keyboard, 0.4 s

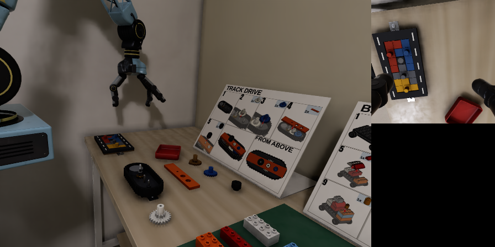R -216 144 930, 1 100 1, 94 -1 35, 110, tips 0 -67 176, 30 125 157, 0 66 179, -30 124 157. Camera 316, 1 24 97, 100 -6 0

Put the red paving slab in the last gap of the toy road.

> d3 r3 w1 z34 thumb 0 -12 0 middle 0 13 -1
